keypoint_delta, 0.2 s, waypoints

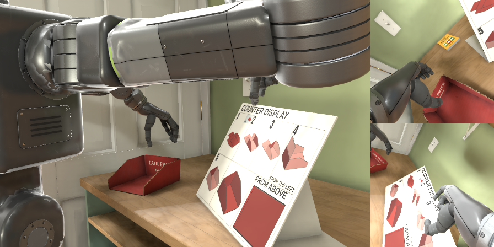R 157 49 784, 7 98 16, 39 -18 91, 40, tips 15 9 115, 15 85 116, 6 44 75, -10 40 66, -22 39 60. L -83 205 1182, 8 100 3, -92 9 -38, 70, tips 15 -4 124, 21 -89 125, 4 -89 125, -13 -90 122, -27 -90 109. Base. Camera 1202, 0 13 99, 100 3 0

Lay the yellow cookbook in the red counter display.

R500500501500499504497500496t500500500i500500500m500500500r500499500l500500500 L440500529499500493501500511t500500500i500500500m500500500r500500500l499499499 B495481460
